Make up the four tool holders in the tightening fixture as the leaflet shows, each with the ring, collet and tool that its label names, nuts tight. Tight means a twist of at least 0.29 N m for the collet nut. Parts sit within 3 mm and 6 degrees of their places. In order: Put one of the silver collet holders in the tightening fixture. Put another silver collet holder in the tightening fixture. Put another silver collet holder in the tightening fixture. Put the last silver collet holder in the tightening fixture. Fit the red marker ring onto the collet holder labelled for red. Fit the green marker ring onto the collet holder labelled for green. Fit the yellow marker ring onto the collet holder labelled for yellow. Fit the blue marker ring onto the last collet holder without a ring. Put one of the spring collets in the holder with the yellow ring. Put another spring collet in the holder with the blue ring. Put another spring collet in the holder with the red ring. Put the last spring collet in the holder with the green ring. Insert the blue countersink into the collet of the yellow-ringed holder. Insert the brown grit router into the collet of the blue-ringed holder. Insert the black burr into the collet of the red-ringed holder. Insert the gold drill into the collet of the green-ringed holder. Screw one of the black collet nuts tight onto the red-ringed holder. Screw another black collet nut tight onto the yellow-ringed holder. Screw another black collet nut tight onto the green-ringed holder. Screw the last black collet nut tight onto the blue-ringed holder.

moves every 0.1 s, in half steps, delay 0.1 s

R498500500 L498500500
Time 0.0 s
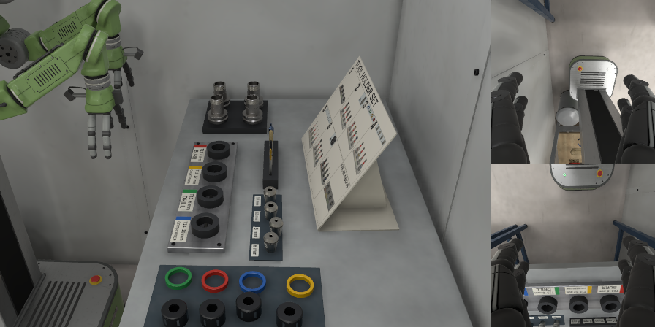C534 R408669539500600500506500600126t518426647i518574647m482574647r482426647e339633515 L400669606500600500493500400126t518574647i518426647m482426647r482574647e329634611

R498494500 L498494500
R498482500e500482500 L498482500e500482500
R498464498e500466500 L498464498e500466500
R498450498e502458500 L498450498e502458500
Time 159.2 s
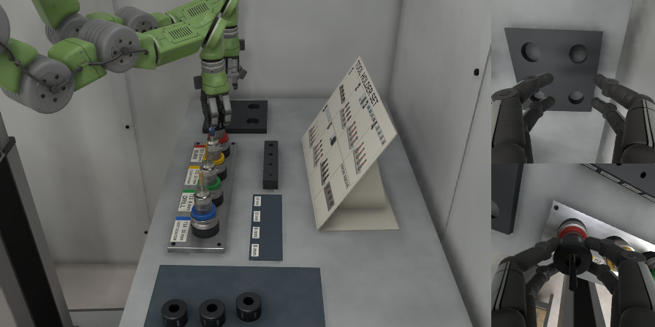C534 R476671565501600500532500405030t519476646i518522646m482523646r482476646e427594505 L483673634499600500504500600051t518534647i518466647m482466647r482534646e424611584

Rt500499500i500502500m500502500r500499500
Rt500499500i500502500m500502500r500499500
Rt500497499i500506500m500505500r500496500
Rt499496499m500505500r500495500
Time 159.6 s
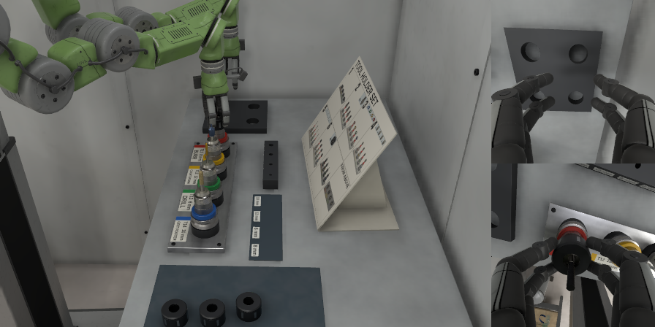C534 R475671565501600501525500403036t519473647i518525646m482525646r482473646e427594505 L483673634499600500504500600051t518534647i518466647m482466647r482534646e424611584

R496500497498490500500t499496500i500505501m500505501e503508504 Le503496504
R498498498498446500500t499497501r500498501
R498498498500404500500r500500501
R497496496500384500500t500501500
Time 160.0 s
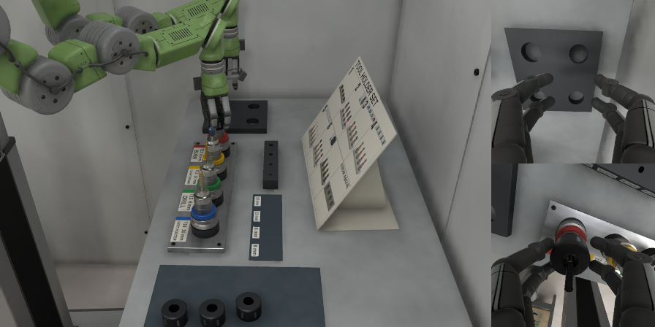C534 R475672564500600500540499408047t518468646i518531647m482530647r482468646e427595505 L483673634499600500504500600051t518534647i518466647m482466647r482534646e424611584

R495498495500380500500r500501500
R498496498500380500500
R498500498500380500500
R498500498500380500500
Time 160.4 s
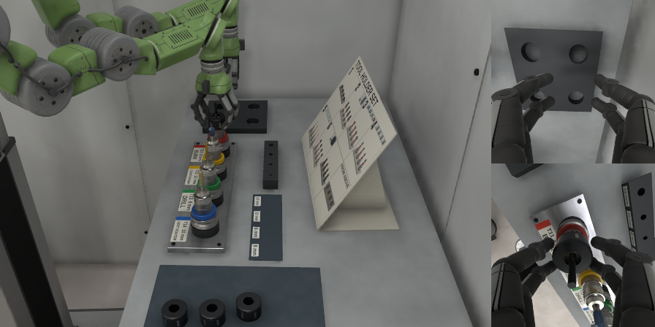C534 R475671564500600500596500471047t518469646i518531647m482531647r482469647e427599504 L483673634499600500504500600051t518534647i518466647m482466647r482534646e424611584

R497500496500380500500
R497498496500380500500
R497498496500380500500
R496498497500380500500
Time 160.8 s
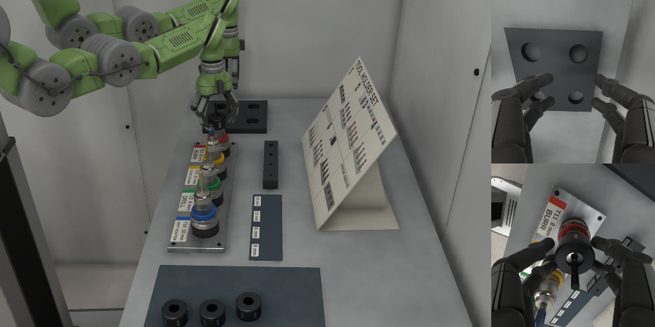C534 R475671564500600500583500555047t518469646i518531647m482531647r482469647e426602504 L483673634499600500504500600051t518534647i518466647m482466647r482534646e424611584

R497498496500380500500
R498498498500380500500
R498498498500382500500
R498498498500382500500
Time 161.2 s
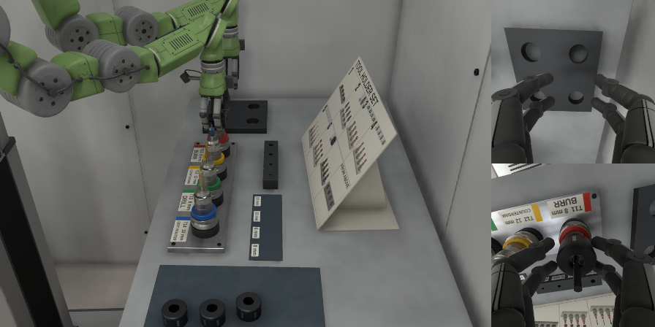C534 R475671564500600500511500599047t518469646i518531647m482531647r482469647e426605504 L483673634499600500504500600051t518534647i518466647m482466647r482534646e424611584

R497498496500380500500
R497498496500380498500
R496498497500380498500
R496498499500380500500
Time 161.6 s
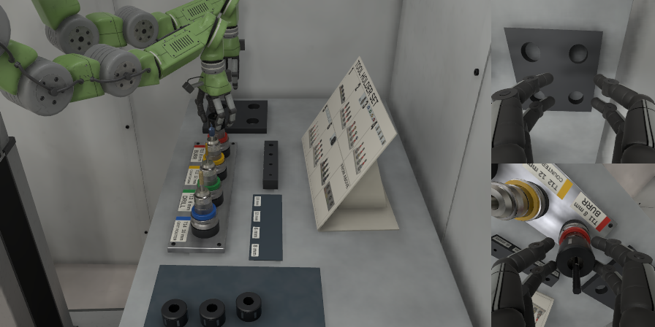C534 R475671564500600500431500572047t518469646i518531647m482531647r482469647e426607504 L483673634499600500504500600051t518534647i518466647m482466647r482534646e424611584

R498498498500380500500
R499498496500380500500
R497498496500380500500
R498498498500380498500
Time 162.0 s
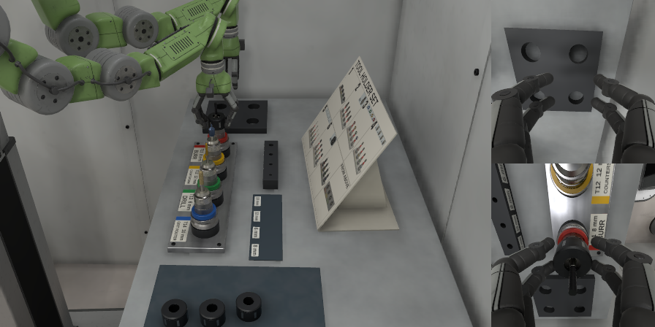C534 R475671564500600500400500493047t518469646i518531647m482531647r482469647e426609504 L483673634499600500504500600051t518534647i518466647m482466647r482534646e424611584

R496500499500380498500t500503500i500496500m500496500r500504500
R498498498500382500500t500504500i500495500m500495500r500505500
R497496496500392500500t500504500i500495500m500495500r500501500
R497498496500434500500t500504500i500495500m500495500
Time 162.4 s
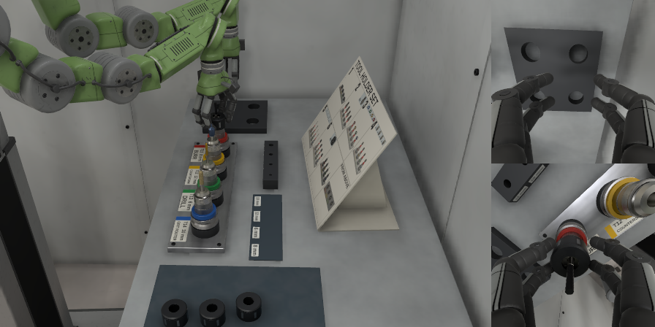C534 R475671564500600500442500419042t518471646i518529647m482529647r482470647e426611504 L483673634499600500504500600051t518534647i518466647m482466647r482534646e424611584

R496500497500476500500t500499500i500495500m500495500
Rt500499500i500495500m500495500
Ri500495500m500495500
Ri500495500m500499500
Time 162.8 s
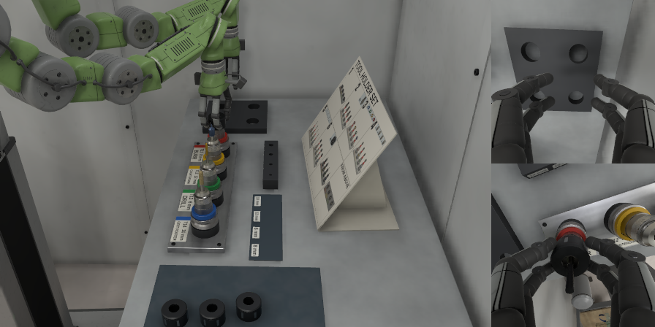C534 R475671564500600500468500405035t519471646i518522647m482523647r482469647e426612504 L483673634499600500504500600051t518534647i518466647m482466647r482534646e424611584

Ri500499500m500499500
Rt500512497i500484494m500483494r500518495
R498498498500510500500t500522492i500471486m500469486r500532488
R498498498500554500500t500521493m500471487r500530489
R497496496502598500500r500528490
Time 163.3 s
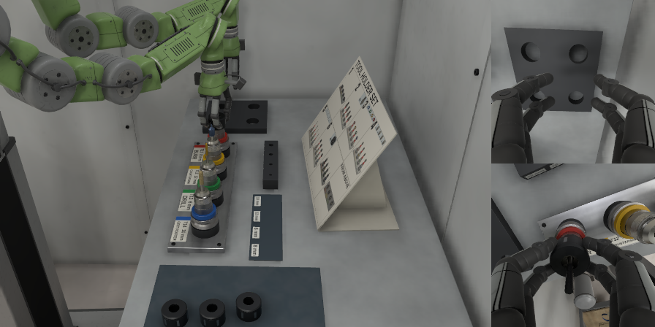C534 R475672564500600500461500408029t519474646i518519646m482520646r482472646e426612504 L483673634499600500504500600051t518534647i518466647m482466647r482534646e424611584

R497496496502618498500t499520493i500471486m500471486r500529489
R499496496500622500500t499523492i500468484m500467484r500533487
R499496496500622500500t499525490i500465481m500464481r500537484
R501496496500622500500t499526489i500463479m500463479r500538482
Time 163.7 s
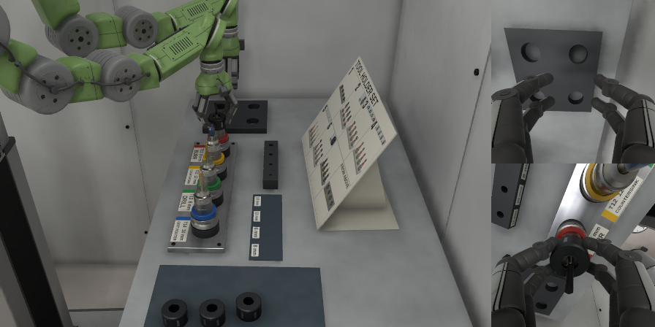C534 R475672565500600500405500469029t519474646i518519646m482519646r482473646e426610504 L483673634499600500504500600051t518534647i518466647m482466647r482534646e424611584

R499496496500622500500r500538483
R501496494500622500500m500463480
R501496494500622500500
R499496494498622500500e503486504
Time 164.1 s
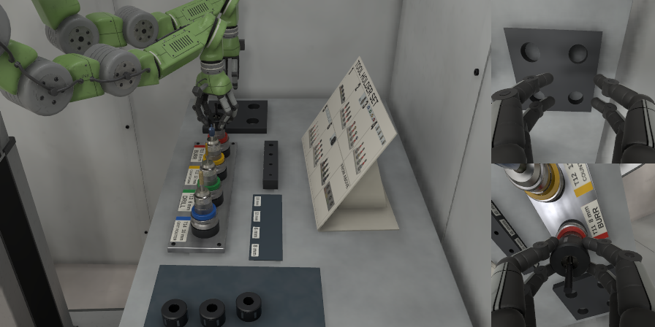C534 R475672565500600501422499563028t520475645i518519646m482519646r482473646e426606504 L483673634499600500504500600051t518534647i518466647m482466647r482534646e424611584

R499496492498624500500
R499496492498622498500
R499498492498622498500
R499498492498622500500
